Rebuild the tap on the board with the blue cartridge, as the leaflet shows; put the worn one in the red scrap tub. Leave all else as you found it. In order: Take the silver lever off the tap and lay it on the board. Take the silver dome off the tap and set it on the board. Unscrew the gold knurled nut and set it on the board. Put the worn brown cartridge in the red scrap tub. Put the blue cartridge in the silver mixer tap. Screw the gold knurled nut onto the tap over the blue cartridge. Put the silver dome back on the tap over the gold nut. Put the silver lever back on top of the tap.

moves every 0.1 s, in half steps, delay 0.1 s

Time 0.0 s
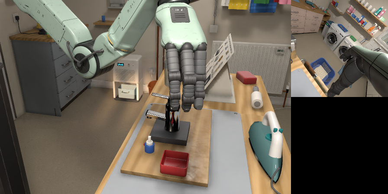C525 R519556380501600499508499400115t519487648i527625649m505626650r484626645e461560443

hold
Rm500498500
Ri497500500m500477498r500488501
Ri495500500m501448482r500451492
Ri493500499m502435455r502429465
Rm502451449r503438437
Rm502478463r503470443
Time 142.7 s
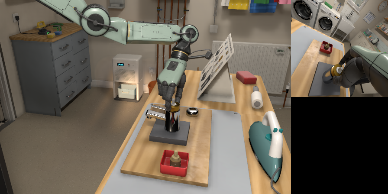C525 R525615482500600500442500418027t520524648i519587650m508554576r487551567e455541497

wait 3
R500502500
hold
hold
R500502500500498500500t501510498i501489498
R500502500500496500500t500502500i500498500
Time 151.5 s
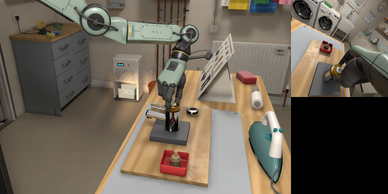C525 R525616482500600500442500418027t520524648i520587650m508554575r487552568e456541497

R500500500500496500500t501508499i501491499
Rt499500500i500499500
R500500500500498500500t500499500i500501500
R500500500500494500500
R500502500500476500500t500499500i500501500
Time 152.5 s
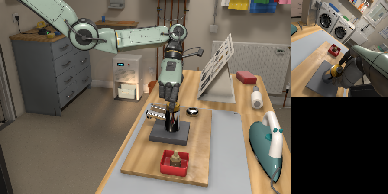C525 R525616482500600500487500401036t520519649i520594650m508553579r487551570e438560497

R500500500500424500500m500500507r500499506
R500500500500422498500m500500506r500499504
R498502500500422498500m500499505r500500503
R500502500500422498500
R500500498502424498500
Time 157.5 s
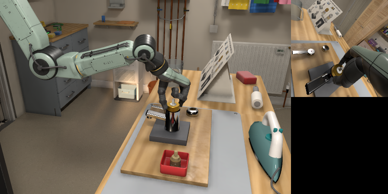C525 R525616482500600500595500531026t519525648i520588650m508553578r487550569e414575479

R500500498498560500500m500501499r500501499
R500500500498560500500
R498500500498562500500
R498500498500562500500
R498500500500562500500
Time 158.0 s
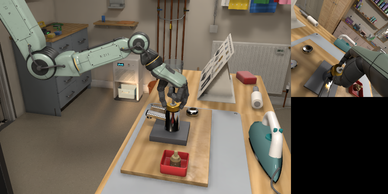C525 R525616482500600500596500473027t520525648i519588650m508554576r487551567e410576485

R498500500498564500500
R498500500498568502500
R500500500500572502500
R500502500500576500500
R498500500498578500500
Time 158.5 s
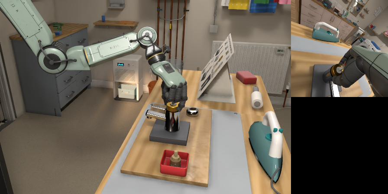C525 R525616482500600501561500420027t521525649i519587650m508554576r487551567e419572491

R498500500498580502500
R500500500500578502500t499516497
R500500500500574502500
R498500500500570502500
R498500500500562502500
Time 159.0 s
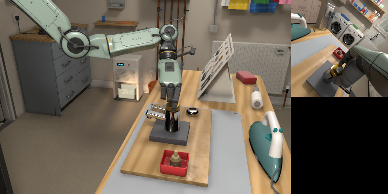C525 R525616482501600500490500400027t520525649i519587650m508554576r487551567e439559497

R498500500500552502500
R500500500500548500500
R500500500500536500500
R498500500500518500500
hold
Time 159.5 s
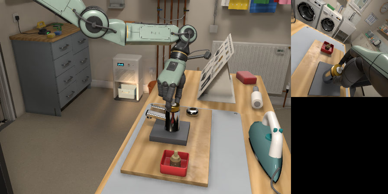C525 R525616482500600499444500417027t519524649i519587650m508554576r487551567e455542497

hold
R498500500502496502500t500513498i502487498
R498500500500494502500t500504499i501496499
R498500500500496500500t500499500i500501500
R500500500500494500500
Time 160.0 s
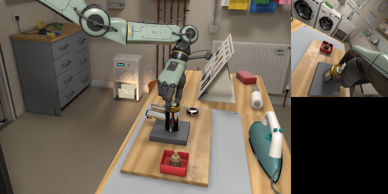C525 R525616482500600500444500417028t520524649i520587650m508554576r487551567e455542497

R500500500500476500500t499500500i500501500
R500500500500458500500t499500500i500501500
R498500500500450500500t499497500i500503500
R500500500500442498500t500494500i500505500m500499504r500499503
R500502500500434498500t500495500m500498508r500497507
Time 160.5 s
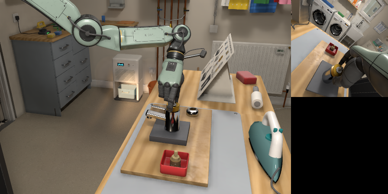C525 R525616482499600500468500405031t520522649i520590650m508554576r487551567e446552497

R500500500500428498500t500497500i500503500m500498509r500497509
R500500500498424498500m500499509r500498508
R498500500498422498500m500500506r500500505
R498500500500420500500t500501500r500500503
R500500498500422500500
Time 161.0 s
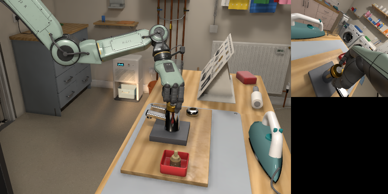C525 R525616482500600500536500407037t519517649i520594650m508552588r487548578e426569494

R502500498502426498500m500500501r500500501
R500502500502428498500
R500500500502432498500
R500500500502436498500
R500500500502438498500
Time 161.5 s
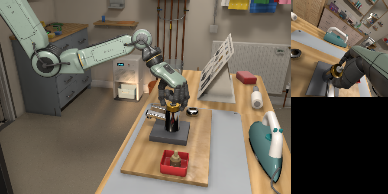C525 R525616482499600499588500453036t519518649i520594650m508552589r487548579e412576487

R500500500502438500500
R502500500502438500500
R502500500502440500500
R502500500502440500500
R502500500502438500500
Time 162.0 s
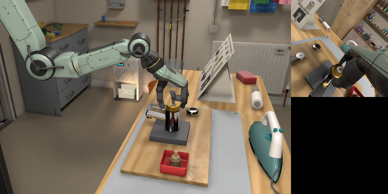C525 R525616482500600499599500511036t519518649i520594650m508552589r487548579e411576482

R500500500502436500500
R500498498502434502500
R502498498502430502500
R502500500502428502500
R502500500502424502500
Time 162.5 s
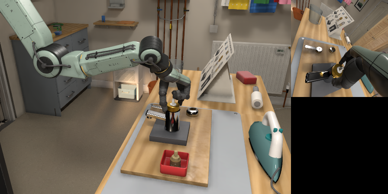C525 R525616482500600499574500568036t519518649i520594650m508552589r487548579e422571475

R500498500502422502500
R500496500502426502500
R500498500500430502500
R500498500500438502500
R500498500500448502500
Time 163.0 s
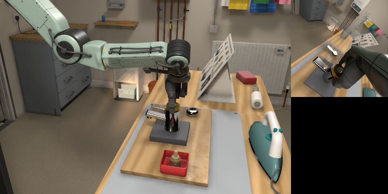C525 R525616482501600499511500599036t519518649i520594650m508552589r487548579e442556470

R500498500500454502500
R500498500500464502500
R500496500500482500500
R500498500500496500500
hold
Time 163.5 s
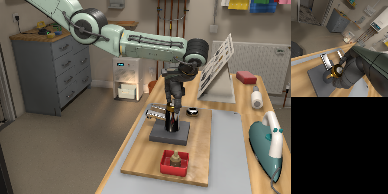C525 R525616482500600500474500597036t519518649i520594650m508552589r487548579e455542469

hold
R500500500500502500500t500503500i500497500
R500500502500504500500t500505500i500495500
hold
R500498500t500504500i500495500
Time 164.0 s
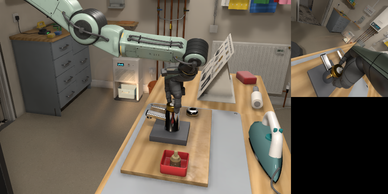C525 R525616482500600500476500597033t520520649i520592650m508552589r487548579e454542469

Rt500504500i500495500
R500500500500504500500
R500500500500522500500t500502500i500497500
R500500500500542500500t501508499i501492499m500500497r500500498
R500500500500552500500t502515497i502485497m500500496r500500496
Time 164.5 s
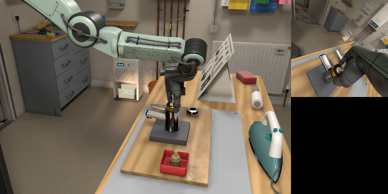C525 R525616482500600500483500599028t519523649i520588650m508552589r487548579e452545469

R498500500500560500500t502516497i502484497
R498500500500566500500t502518496i502482496m500500496r500500496
R498500500500570500500m500500496r500500497
R498500500500576498500t502517497m500500496r500500497
R498500500500578498500m500500496r500501497
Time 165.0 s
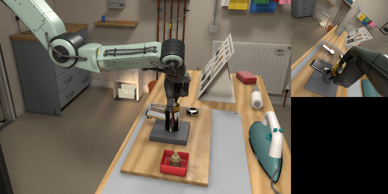C525 R525616482499600500541500591026t519525648i520587650m508552583r487548574e434563471

R498500500498574500500
R500502500498572500500m500500496r500501497
R500502500498568498500
R498500500498566498500m500501497r500501497
R498500500500564500500
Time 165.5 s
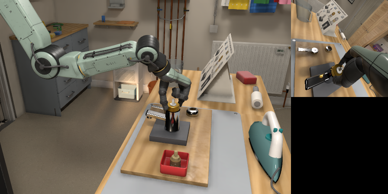C525 R525616482500600500590500543026t520525649i520587650m508552578r487550570e416574478

R498502500500562500500
R498502500498562500500m500501499r500502499
R498500500496562500500
R498502500498560500500
R498502500498562500500
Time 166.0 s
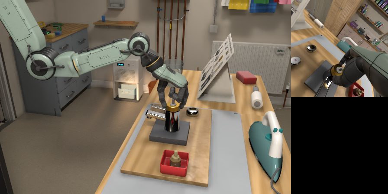C525 R525616482500600501599500484026t520525649i520587650m508554576r487552567e410576484

R498500500498564500500
R500502500498564502500
R500502500498568502500
R498502500498572502500
R498502502498576502500
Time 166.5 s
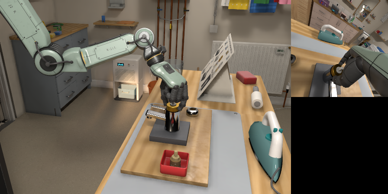C525 R525616482501600501571500430027t520525649i520587650m508554575r487552567e416574490

R500502502498578502500
R500502500498578502500
R500500500500578502500
R500500500500574502500
R500502500500568502500
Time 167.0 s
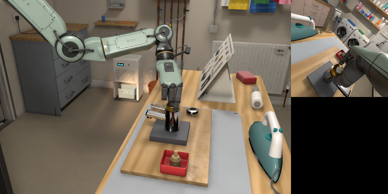C525 R525616482501600500504500400027t520525649i520587650m508554575r487552567e434563496

R500500500500560502500
R500500500500554502500
R500502500500550502500
R500500500500538500500
R500500500500518500500
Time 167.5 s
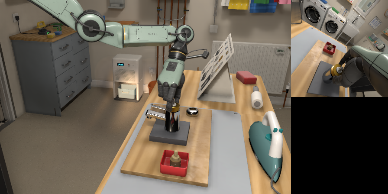C525 R525616482500600499450500414027t520525649i520587650m508554575r487552567e453545498

hold
hold
R500502500500498500500t500513498i502486498
R500502500500496500500t500505499i501495499
Rt500499500i500501500
